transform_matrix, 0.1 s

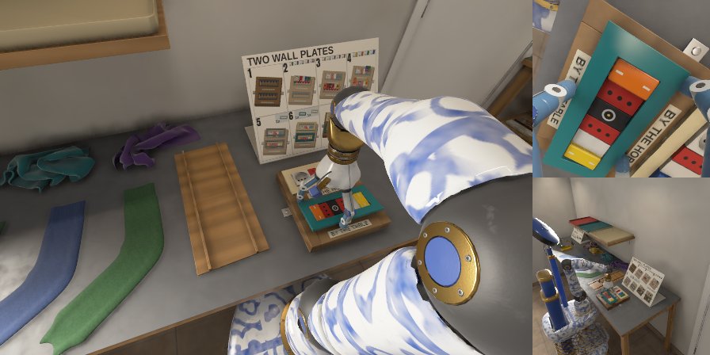R 278 -110 53, -12 0 -99, 99 4 -12, 118, tips 0 -59 147, 61 37 147, -61 37 147. Base. Head -16 50. Camera 14 130 535, 62 -18 -77, -28 -96 0
matrix: -0.036 0.992 -0.117 0.278 0.999 0.036 -0.003 -0.110 0.001 -0.117 -0.993 0.053; gripper: 0.118; thumb: 0.000 -0.059 0.147; index: 0.061 0.037 0.147; middle: -0.061 0.037 0.147
base: 0.000 0.000 0.000
head: -0.282 0.874

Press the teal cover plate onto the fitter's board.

matrix: -0.036 0.997 -0.061 0.277 0.999 0.036 -0.002 -0.110 0.000 -0.061 -0.998 0.052; gripper: 0.104; thumb: 0.000 -0.054 0.147; index: 0.060 0.034 0.147; middle: -0.060 0.034 0.147
head: -0.284 0.873
